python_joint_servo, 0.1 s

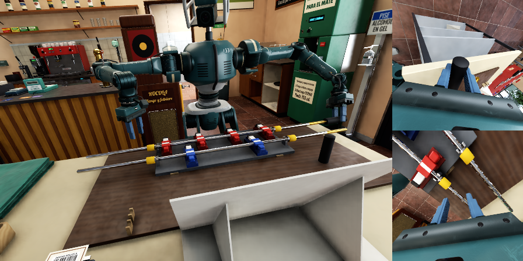R joints 103 84 -106 116 -91 86 -26, 368 -400 135, 1 -1 -100, 84 -54 1, 41. L joints 75 102 -104 90 -50 40 47, 359 565 50, 51 -26 -82, 85 0 53, 30. Torso joints 381. Base. Camera 1056 -256 438, -90 13 -43, 18 98 -7
right.servo_j([1.802, 1.473, -1.859, 2.017, -1.584, 1.507, -0.461])
right.gripper.move(0.041)
left.servo_j([1.306, 1.789, -1.814, 1.564, -0.865, 0.696, 0.821])
left.gripper.move(0.030)
torso.move(0.381)
base.move(0.000, 0.000, 0.000)

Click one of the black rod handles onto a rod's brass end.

right.servo_j([1.802, 1.473, -1.859, 2.017, -1.584, 1.506, -0.462])
left.servo_j([1.297, 1.796, -1.804, 1.590, -0.883, 0.684, 0.846])
left.gripper.move(0.000)
base.move(0.000, 0.000, -0.001)
